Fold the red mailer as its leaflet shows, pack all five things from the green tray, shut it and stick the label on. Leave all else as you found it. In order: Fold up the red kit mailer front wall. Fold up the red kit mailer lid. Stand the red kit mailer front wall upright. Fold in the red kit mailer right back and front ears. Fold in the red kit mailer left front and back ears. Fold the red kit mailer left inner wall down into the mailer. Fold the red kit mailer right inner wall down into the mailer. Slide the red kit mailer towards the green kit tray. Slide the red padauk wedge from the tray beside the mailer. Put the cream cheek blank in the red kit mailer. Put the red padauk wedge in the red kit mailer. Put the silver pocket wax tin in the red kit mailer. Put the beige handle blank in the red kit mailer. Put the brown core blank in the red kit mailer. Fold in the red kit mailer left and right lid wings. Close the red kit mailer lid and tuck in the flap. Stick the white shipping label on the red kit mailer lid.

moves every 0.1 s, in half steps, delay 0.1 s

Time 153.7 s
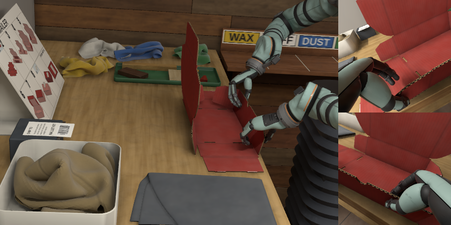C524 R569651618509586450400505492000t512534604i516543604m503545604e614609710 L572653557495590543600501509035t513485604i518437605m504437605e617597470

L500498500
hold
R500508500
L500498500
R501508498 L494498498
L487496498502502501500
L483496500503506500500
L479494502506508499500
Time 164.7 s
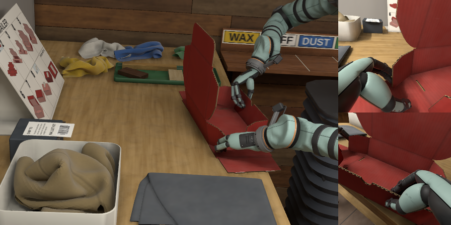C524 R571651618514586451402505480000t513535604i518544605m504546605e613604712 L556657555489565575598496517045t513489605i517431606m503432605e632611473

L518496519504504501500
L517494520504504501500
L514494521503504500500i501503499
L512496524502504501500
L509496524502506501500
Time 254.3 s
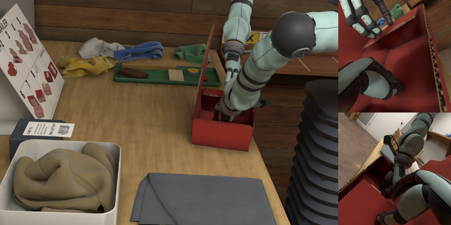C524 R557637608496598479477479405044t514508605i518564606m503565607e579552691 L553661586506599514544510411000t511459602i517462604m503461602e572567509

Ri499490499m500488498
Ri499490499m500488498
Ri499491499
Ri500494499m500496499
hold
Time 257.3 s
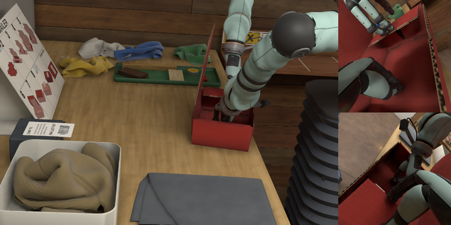C524 R558639611504599515478515404054t509482600i518547605m505550604e576531661 L553661586506599515544510411000t511459602i517462604m503461602e572567509

hold
Rt500498499i500502501
hold
Ri500502500
Ri500501499
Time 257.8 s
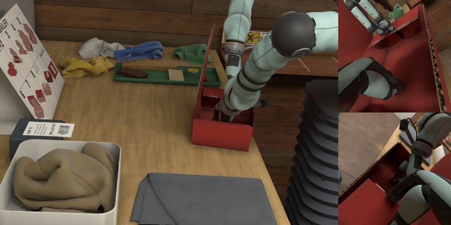C524 R558639611504599515478515404060t509475596i518548606m503548605e576531661 L553661586506599515544510411000t511459602i517462604m503461602e572567509

Ri500503499
R501500498497500500500i501501499
R501500498492500501500
R502500501488500503500i501499501
R502500504485500504500i499494500
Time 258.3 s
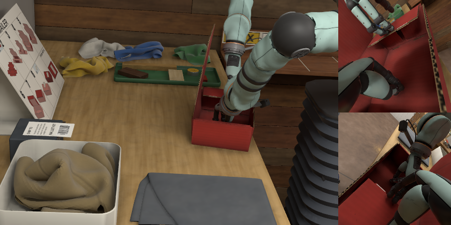C524 R559640611503599512478512403061t509475596i518549604m503548605e576532664 L553661586506599515544510411000t511459602i517462604m503461602e572567509

R502500504482500504500i499493500
R500502503482500504500i498493499
R500502503486500502500i499498500
R500500503490500503500i499504501m500500501
R500500500493500502500i500507501
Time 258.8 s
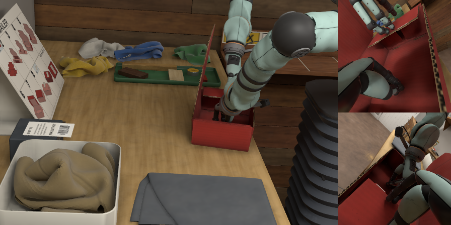C524 R559640612500600497478497402057t509475596i517542605m503548605e576541679 L553661586506599514544510411000t511459602i517462604m503461602e572567509

R501500498497500500500i501507501m500500501
Ri503507501m500501501
Ri503506500m500501500
Ri503503500
Ri500508500m500508500
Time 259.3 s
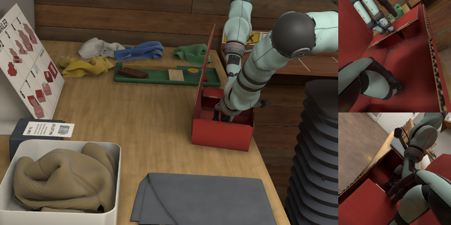C524 R559640612499600494478494403062t509475596i519552606m503548605e577544682 L553661586506599515544510411000t511459602i517462604m503461602e572567509

Ri499508501m501508499
Rm501508499
Ri499502500m501508499
Rm500511501
Rm498514503
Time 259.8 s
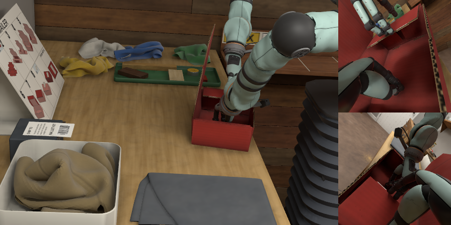C524 R559640612499600494478494403070t509475596i519560606m504556604e577544682 L553661586506599514544510411000t511459602i517462604m503461602e572567509

Rm498510503
Rt498500500i500501500m499499501
Rt496501500m500493500
Rt494502500m501492499
Rt493503500
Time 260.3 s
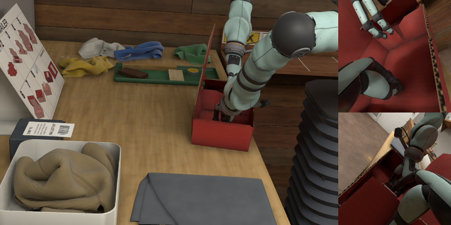C524 R559640612499600495478495403074t507475596i518560606m503563606e577543682 L553661586506599514544510411000t511459602i517462604m503461602e572567509

R498498499t495504501
Rt499504502
Rt504505504
Rt508505504
Rt508503503
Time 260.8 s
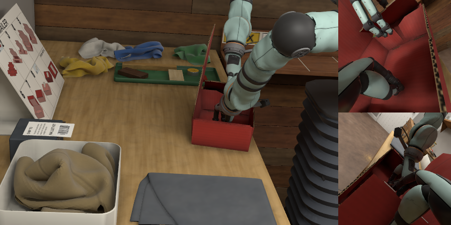C524 R558640612499600495478495403067t505481599i518560606m504560606e577543682 L553661586506599514544510411000t511459602i517462604m503461602e572567509

Rt508497499
Rt506492496i499504500m500503500
Rt504491494i499513500m500511500
Rt501494496i499516500m500513501
Rt498498497i500516499m500513500
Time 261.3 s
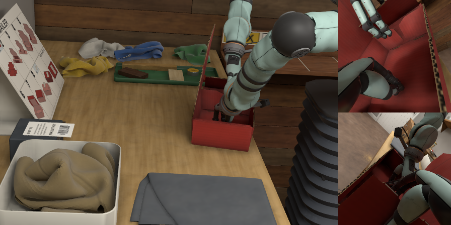C524 R558640612499600495478495403081t512472594i518568606m504567606e577543681 L553661586506599514544510411000t511459602i517462604m503461602e572567509

Rt495501500m500512499
Rt494503501m500508499
Rt495503502
Rt496503502
Rt499503502
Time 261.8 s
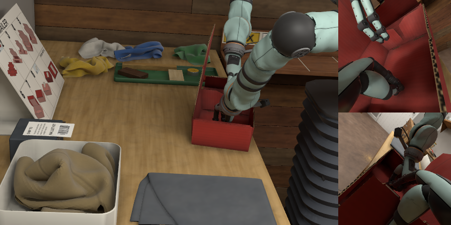C524 R559640612499600495478495403081t506473594i518581605m504581605e577544682 L553661586506599514544510411000t511459602i517462604m503461602e572567509

Rt500504503
Rt501505503
Rt502504503
Rt502501500
Rt503499500
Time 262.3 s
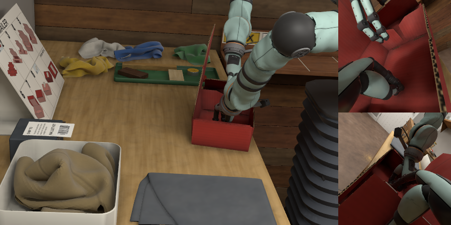C524 R558640612499600495478495403081t506478598i518581605m504581605e577543681 L553661586506599514544510411000t511459602i517462604m503461602e572567509

Rt504499500
R501496498497500500500t505499500
R501494498494500501500t505500500
R503492500492500501500t505500500
R502490501492500501500
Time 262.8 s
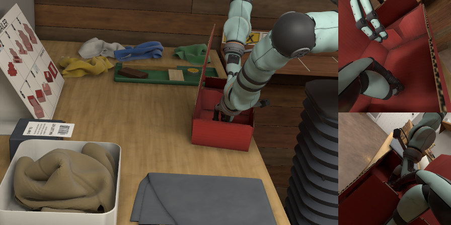C524 R558640612499600492478492403081t511475596i518581605m504581605e577544683 L553661586506599514544510411000t511459602i517462604m503461602e572567509

R499490502492500501500t503500501
R502490501490500503500t501500500
R502488501490500503500t499501501
R502488501492500501500
R500492500493500502500t498502501
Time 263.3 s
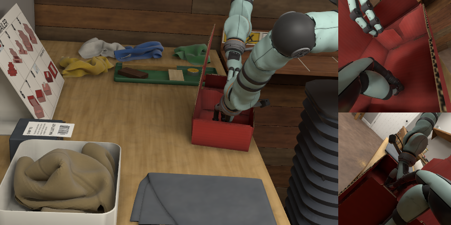C524 R558637612497599484479484404081t513475597i518581605m504581605e580548690 L553661586506599514544510411000t511459602i517462604m503461602e572567509

R500494500494500501500t498501500
Rt498500500
hold
hold
Rt498499499
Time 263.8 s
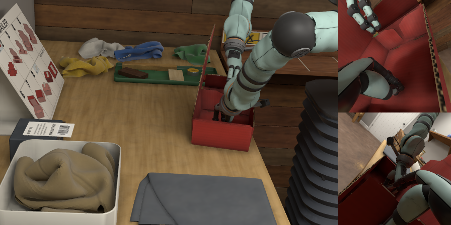C524 R558636613497598481479481404081t512477598i518581605m504581605e581550693 L553661586506599514544510411000t511459602i517462604m503461602e572567509

Rt498506503
R498498499t498506503
Rt499506503
hold
R501498498
